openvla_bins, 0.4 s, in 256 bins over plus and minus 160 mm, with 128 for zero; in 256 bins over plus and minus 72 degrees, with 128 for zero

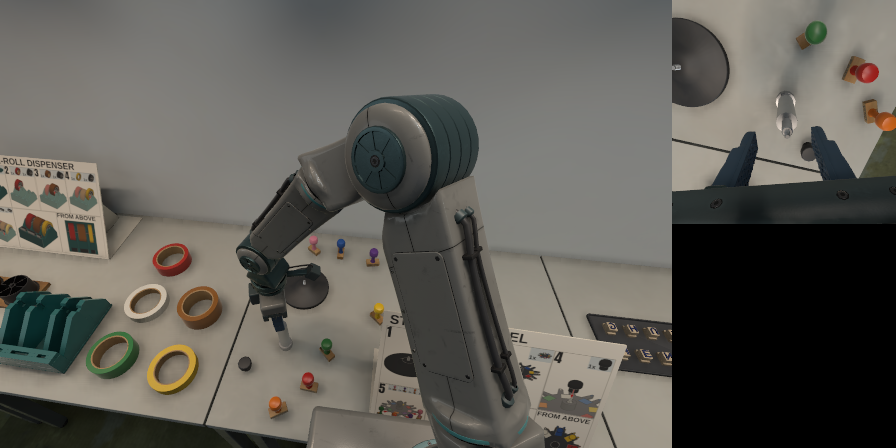R -130 202 727, 0 70 71, 21 69 -69, 53. Base. Camera 813, 0 -70 -71

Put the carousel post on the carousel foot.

129 134 133 128 128 128 122 128 128 128
